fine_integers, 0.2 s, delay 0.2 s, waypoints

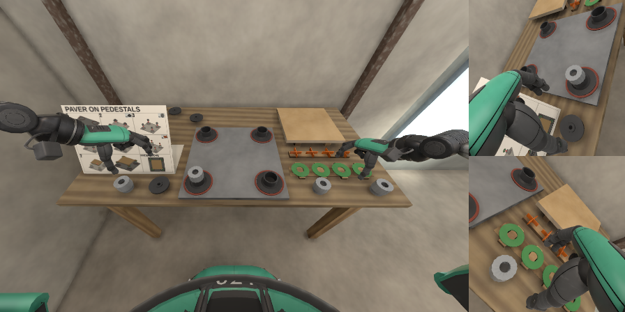R 441 -400 158, 0 1 -100, 96 26 1, 84, tips 15 -3 125, 24 96 126, 6 97 125, -10 40 66, -21 40 59. L 401 298 231, 0 0 -100, -71 70 0, 84, tips 15 2 124, 23 -96 126, 6 -96 125, -10 -40 66, -21 -39 59. Base. Head 0 45. Camera 109 0 582, 66 0 -75, 0 -100 0
44135,-40022,15799,-19032,-24935,-196,8446,1507,-285,12451,2414,9646,12573,582,9677,12545,-1027,3998,6614,-2110,3953,5927,40068,29776,23071,12130,-28979,66,8360,1535,241,12449,2339,-9601,12551,603,-9637,12507,-976,-3981,6603,-2121,-3900,5924,0,0,0,-11,7852

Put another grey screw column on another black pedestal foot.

43999,-36791,13088,-17456,-26043,-66,8445,1506,-288,12442,2408,9671,12573,575,9683,12532,-1033,4107,6459,-2086,3957,5930,40057,29752,23194,12135,-28979,67,8494,1540,283,12437,2333,-9592,12554,607,-9655,12508,-980,-3980,6614,-2104,-3903,5931,6,-10,5,-7,7852
